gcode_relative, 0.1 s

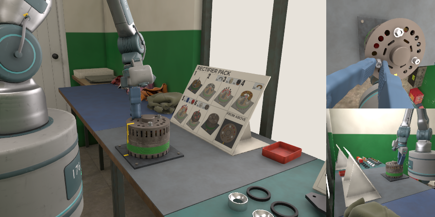R 327 240 130, 4 -26 -96, 15 -95 26, 12. Camera 328 -632 399, 10 96 -27, 99 -11 0

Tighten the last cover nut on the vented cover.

G91 G1 X-0.4 Y0.3 Z0.0 A0.5 B0.0 C-4.5 S8.4
